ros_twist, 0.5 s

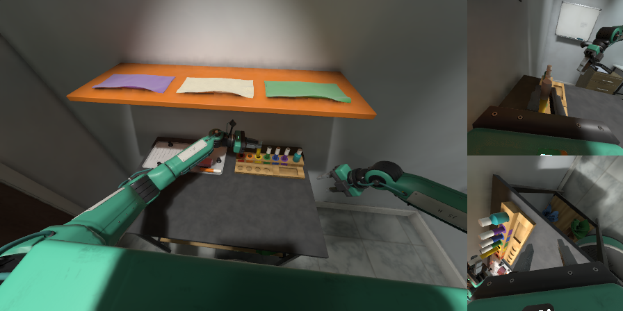R 513 -342 94, 35 35 -87, -62 -61 -50, 50. L 683 -61 134, 8 -98 -17, -100 -9 1, 19. Base. Head 6 49. Camera 133 6 669, 65 7 -75, 10 -100 0

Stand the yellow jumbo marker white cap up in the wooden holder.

right_twist: {linear: {x: 0.000, y: 0.000, z: 0.000}, angular: {x: 0.00, y: 0.00, z: 0.00}}
right_gripper: {position: 0.050}
left_twist: {linear: {x: 0.000, y: -0.007, z: -0.009}, angular: {x: 0.00, y: -0.01, z: 0.00}}
left_gripper: {position: 0.012}
cmd_vel: {linear: {x: 0.000, y: 0.000}, angular: {z: 0.000}}
head: {pan: 0.00, tilt: 0.00}
